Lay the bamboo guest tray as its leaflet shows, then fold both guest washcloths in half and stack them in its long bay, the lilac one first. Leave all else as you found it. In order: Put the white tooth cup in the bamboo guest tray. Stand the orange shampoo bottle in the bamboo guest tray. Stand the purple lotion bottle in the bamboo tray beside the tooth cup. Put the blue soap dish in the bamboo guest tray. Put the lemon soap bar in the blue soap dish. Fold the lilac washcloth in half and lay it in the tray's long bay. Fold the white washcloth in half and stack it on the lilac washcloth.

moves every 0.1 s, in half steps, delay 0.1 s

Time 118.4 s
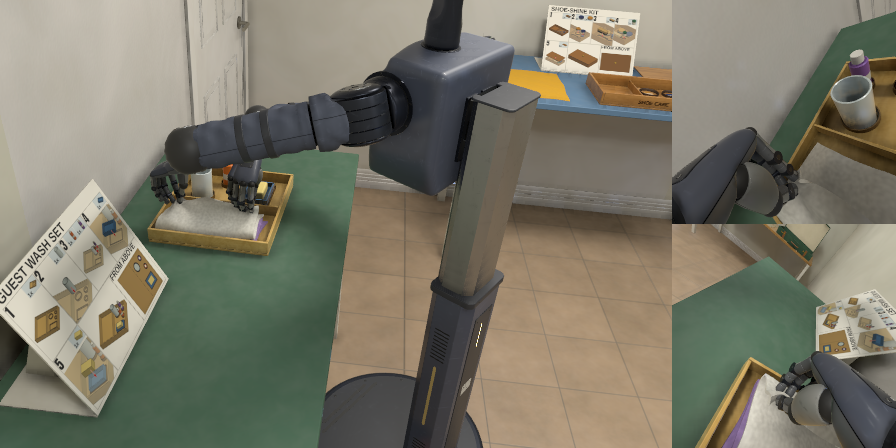C533 R460716603500600500479500402002t515549623i521565625m504567625r488563622l472563610e537662647 L409717609500600500581500441000t516469624i524456623m504456624r488453622l472451609e441636521

R507538538 L505532541
R507534538 L505530541
R507528535 L503524537
R505516519 L503514521
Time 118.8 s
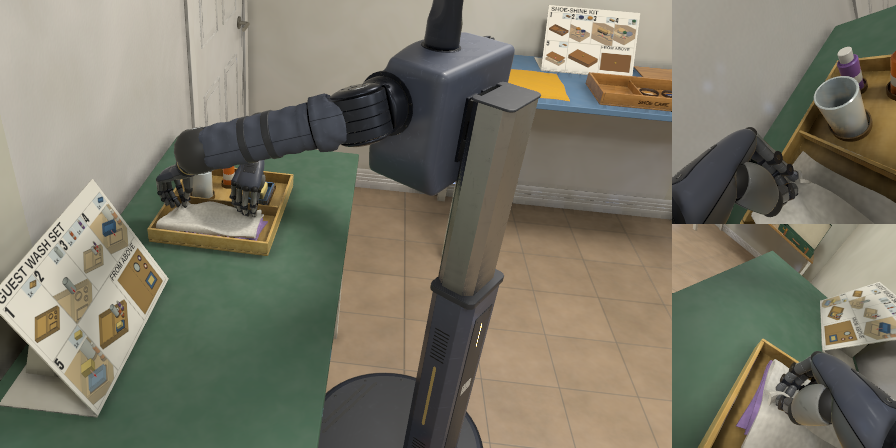C533 R461724611500600500479500402002t515549623i521565625m504567625r488563622l472563610e539663647 L410725617500600500581500441000t516469624i524456623m504456624r488453622l472451609e443642531

R503506505
hold
hold
hold
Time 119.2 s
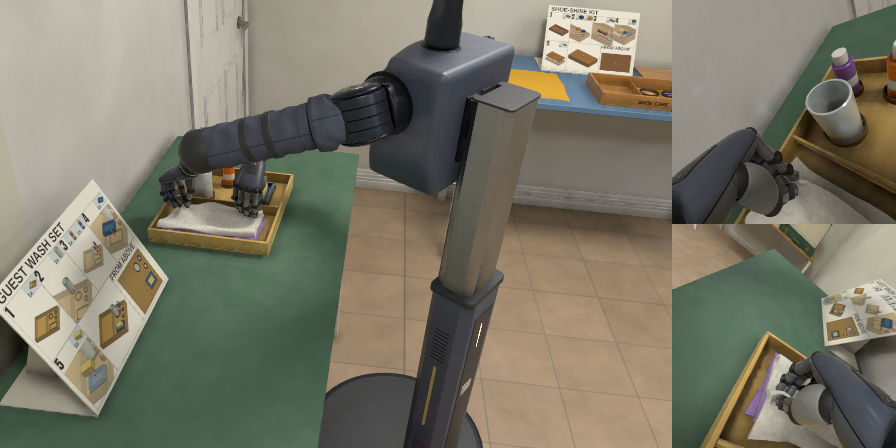C533 R461726614500600500479500402002t515549623i521565625m504567625r488563622l472563610e539664647 L410726620500600500581500441000t516469624i524456623m504456624r488453622l472451609e444643534

L499500502
Rt502515493i499489497 Lt502477492i495507497m500503498r500499500l500499501
Rt501503497i499493498m500497499r500501500l500503500 Lt501486496i497499500m500494500r499493501l498493501
Rt500486501i500500499m500499500r500504500l500506500 Lt500499499i499486502m499483501r499483502l499485501
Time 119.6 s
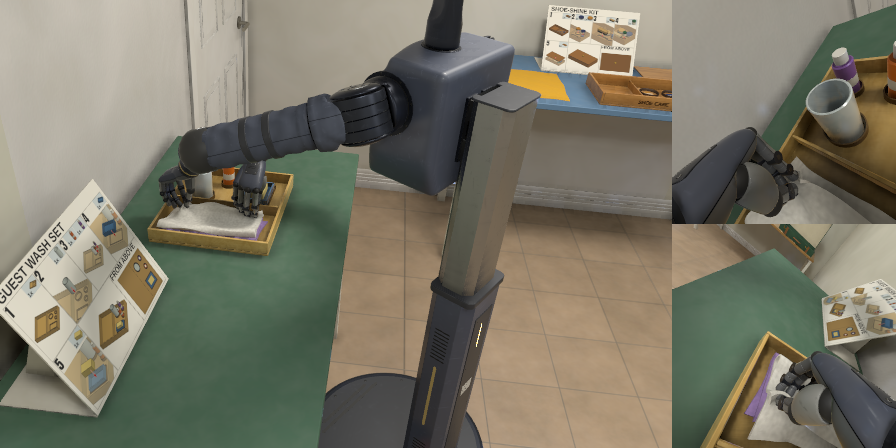C533 R461726614500600500479500402002t515549623i521565625m504567625r488563622l472563610e539664647 L410727620500600500581500441000t515469624i523455624m504456624r488453622l472451609e444643534

Rt500478502i500503500m500501501r500505500l500506499 Lt501505500i500483501m500479501r500481500l500483500
Rt500478502i500505501 Lt501508501i499480501r501486500l501489500
Rt500487501i500503501 Lt500507501i499486500m500492500r501494499l501493499
Rt500496500 Li499494500l501496499
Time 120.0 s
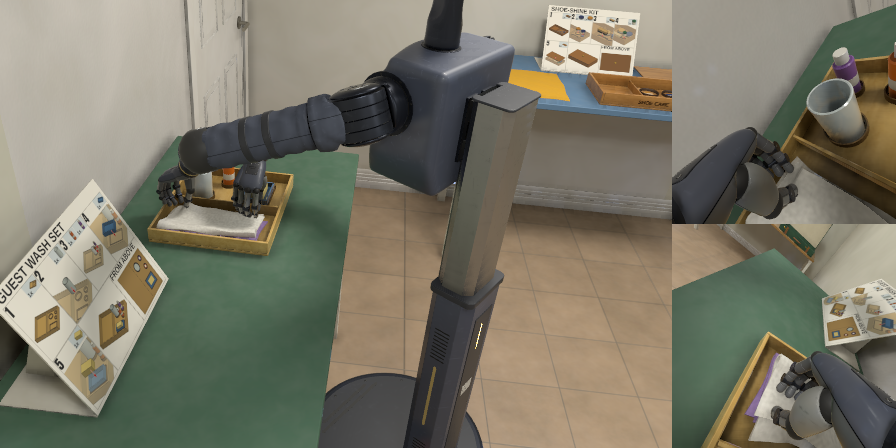C533 R461726614500600500479500402023t515529624i521567625m504567626r488568622l472569609e539664647 L410726620500600500581500441020t515472624i521438625m504435625r487434622l471434610e444643534

Rt500501500 Lm500499500
hold
hold
R500498500t500494500i500506500m500506500r500506500l501507500 L502498501t500506500i500494500m500493500r500494500l500494500
R500490500t500491500i500509500m500509500r500509500l501509500 L502490501t500508500i500492500m500491500r500491500l500491500
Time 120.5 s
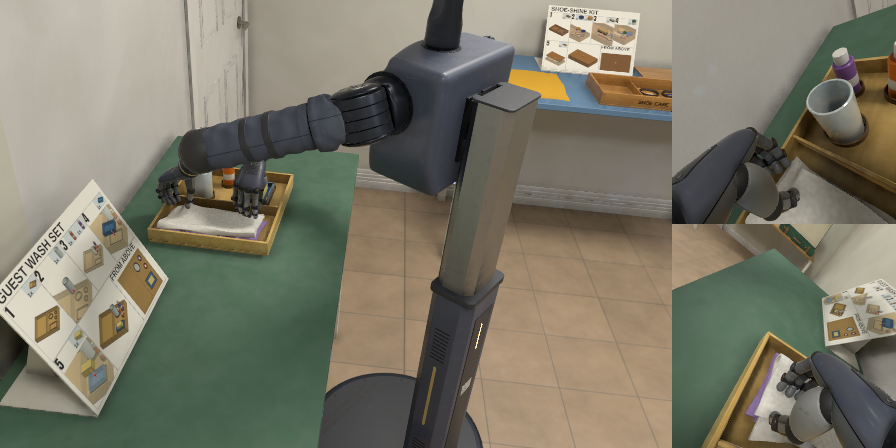C533 R461726614500600500479500402026t515526624i521568626m504567626r488568622l472569609e539664647 L410726620500600500581500441027t515475625i521432625m504433625r488432622l472430609e444643534

R500482500 L500482500
R500474500 L500474500
R500470500 L500468500
R502468501 L498466499
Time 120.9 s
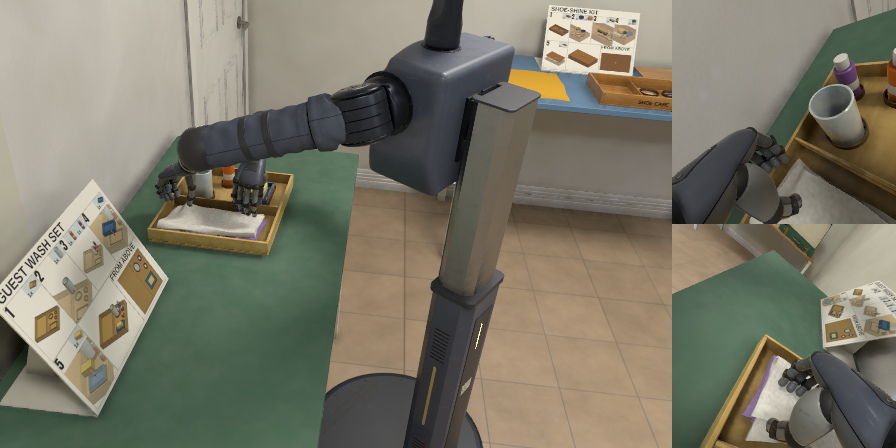C533 R461723614500600500479500402044t515518624i521576626m504576626r488577622l473578609e539663649 L410723620500600500581500441043t515482625i521424626m504424625r488423622l472421609e443641533

R501474498 L500474500
R500486500
R500496500 L500496500
hold
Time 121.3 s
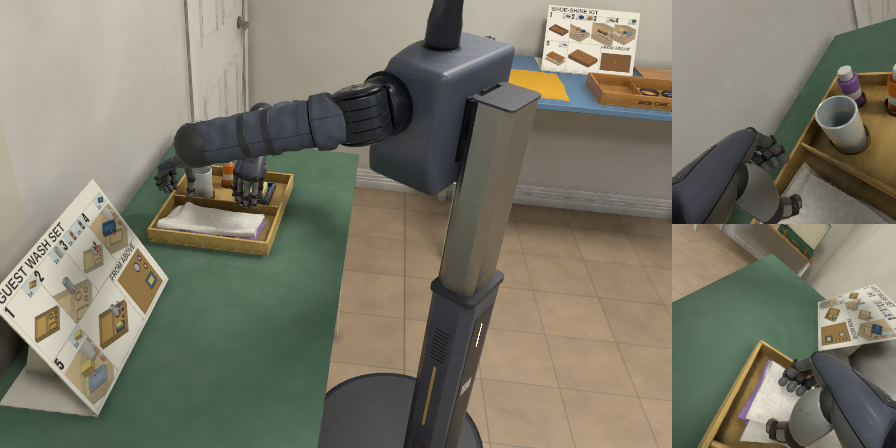C533 R461718614500600500479500402044t515517624i521576626m504576626r488577622l473578609e540662651 L410718620500600500581500441043t515482625i521424626m504424625r488423622l472421609e442639531

hold
R508496506500506500500 L499492492
R520488514500512500500 L499482483
R541482532500524500500e560508553 L500476469500502500500
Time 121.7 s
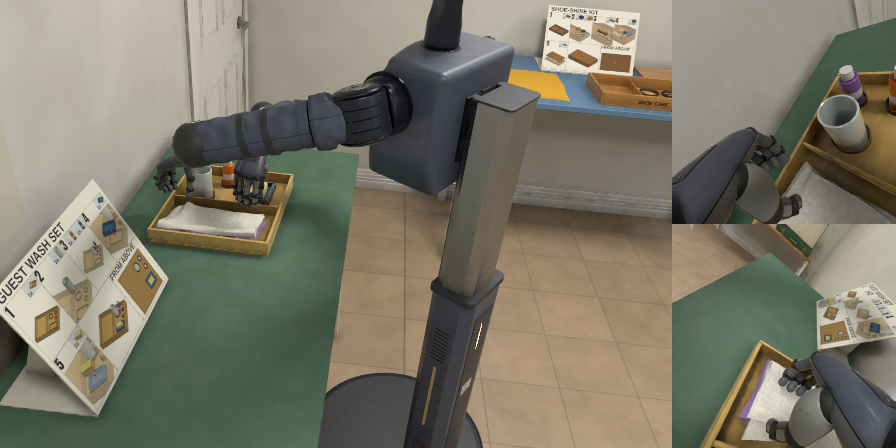C533 R462717615500600500476500403044t515517624i521576626m504576626r488577622l473578609e541662651 L410717619500600500581500441043t515482625i521424626m504424625r488423622l472421609e442638531

R561478546500538500500 L503478453500504500500
R576476562500548500500 L505480439500504500500
R584472571499552502500 L510478432500504500500
R586470578499554502500 L514476431500506500500
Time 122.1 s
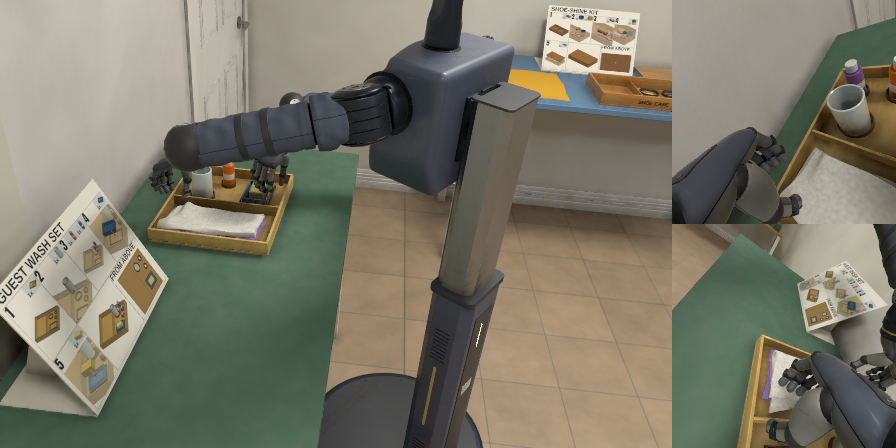C533 R476712626500600500448500414044t515517624i521577626m504576626r488577622l473578609e559665665 L410712608499600500579500439043t515482625i521424626m504424625r488423622l472421609e440635520

R584472581498556499500t500497500i500503500m500503500r500503500l500504500 L517476430500506497500t500503500i500496500m500497500r500497500l500497500
R582472582498556499500t500488500i500511500m500512500r500511500l500512500 L520474433500506497500t500512500i500488500m500488500r500488500l500488500
R580472585500554500500t500487500i500512500m500512500r500512500 L524472434t500513500i500487500m500487500r500487500l501490500
R582470590501554498500 L530468434500504500500m500491500e516472428
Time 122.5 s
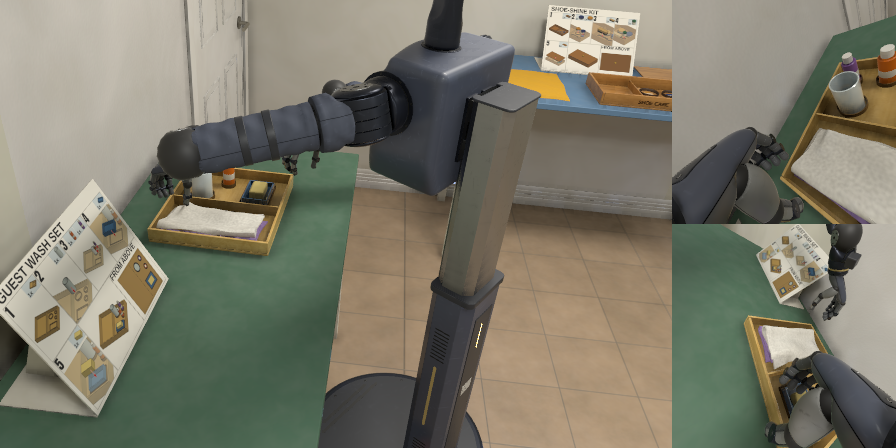C533 R494706644499600500418499443058t515511625i521583626m504584626r488584622l473587609e587663675 L414706593500600500577500436058t515489625i521416626m504416625r488416622l472412609e441630503

R582470592500556497500l500502499 L533464433500506500500l500498499e520466430
R579468595498554499500 L537460434498506499500e525472430
R575468597500554500500 L543458437498506499500e530472431
R571468596500552500500l500499501 L546456439498506499500l500499500e535476430
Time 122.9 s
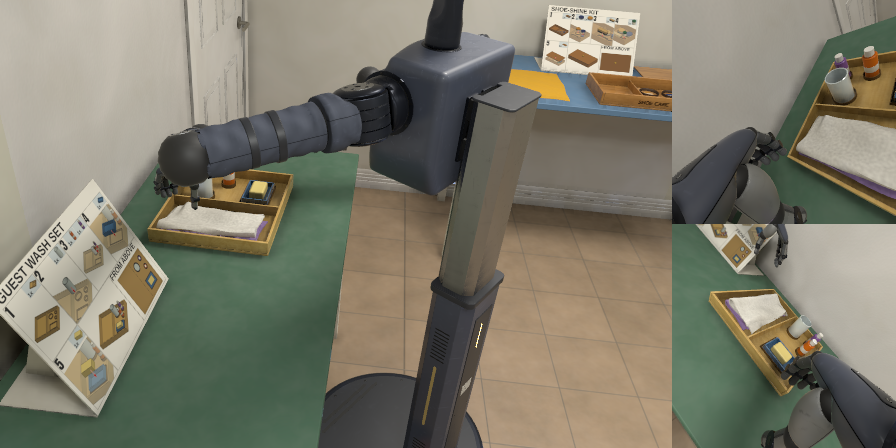C533 R512699665500600500402499482070t515504624i521589626m504589626r488590622l473591608e612653679 L422698578500600500574500433070t515496625i521411626m504411625r488410622l472409608e446624487

R565470591501546498500 L545454446e536478436
R549476572501534498500l500499501 L538462461498504499500
R530482549500522500500l500501500 L526474475
R512492526500512500500 L512488489
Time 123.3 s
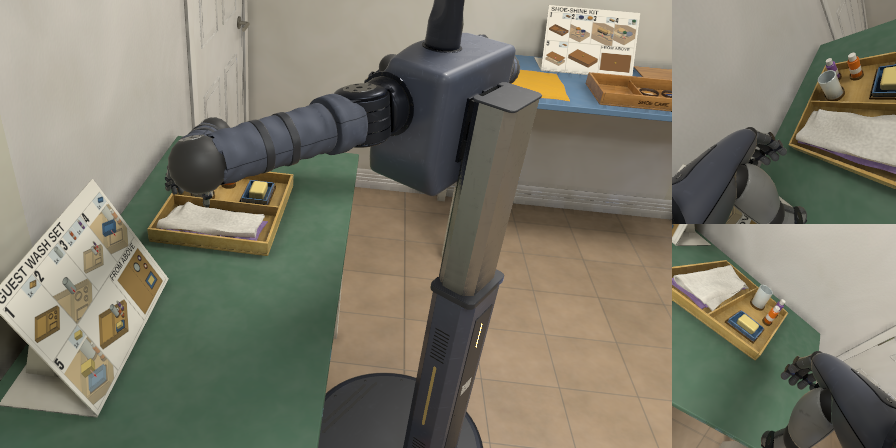C533 R524693682500600500401500512070t515504624i521589626m504589626r488590622l473590609e627640679 L431689568500600500572500431070t515496624i521411626m504411625r488410622l472408608e453619474

R502498510
hold
L500500500
hold
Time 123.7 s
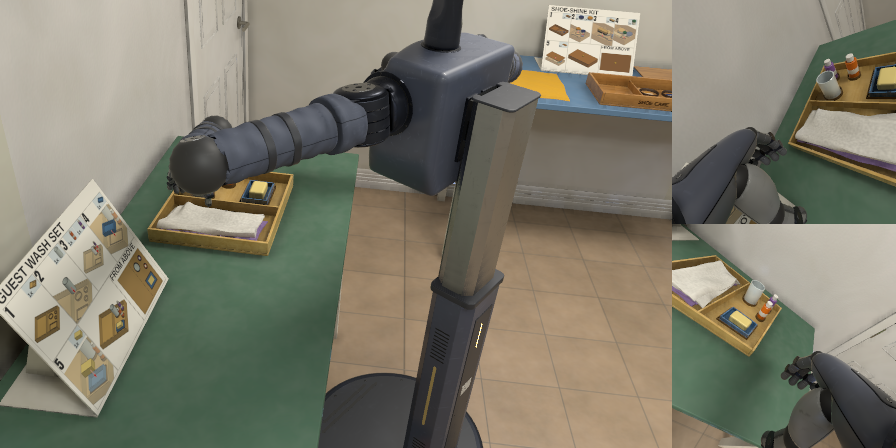C533 R525692684500600500401499516070t515504624i521589626m504589626r488590622l472591608e629638679 L432688567500600499572499430070t515496624i521411626m504411625r488410622l472408608e455618472

hold
hold
hold
hold
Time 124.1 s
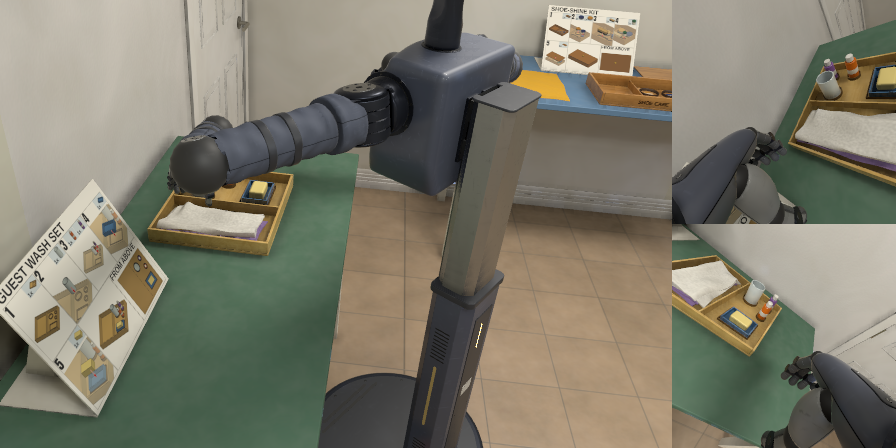C533 R525692684500600500401499516070t515504624i521589626m504589626r488590622l472591608e629638679 L432688567500600499572499430070t515496624i521411626m504411625r488410622l472408608e455618472

hold
hold
hold
hold
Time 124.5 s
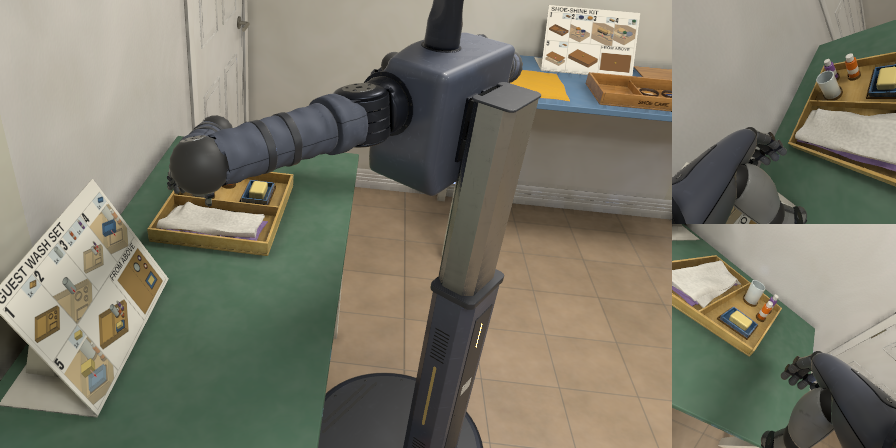C533 R525692684500600500401499516070t515504624i521589626m504589626r488590622l472591608e629638679 L432688567500600499572499430070t515496624i521411626m504411625r488410622l472408608e455618472

hold
hold
hold
hold
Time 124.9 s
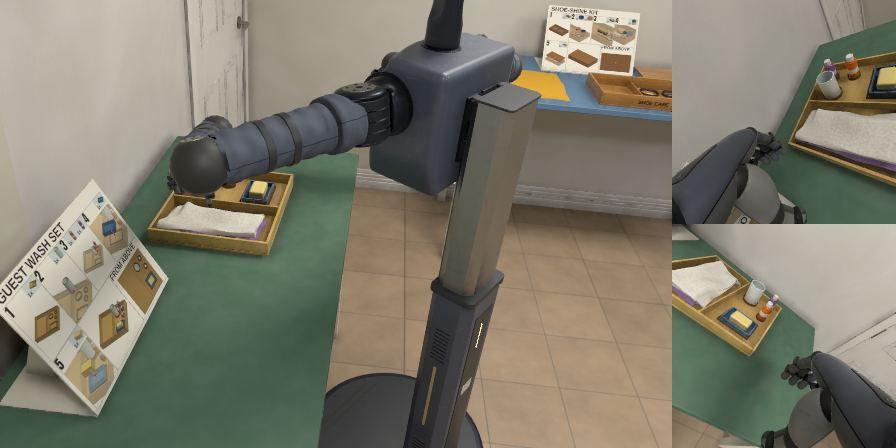C533 R525692684500600500401499516070t515504624i521589626m504589626r488590622l472591608e629638679 L432688567500600499572499430070t515496624i521411626m504411625r488410622l472408608e455618472

done
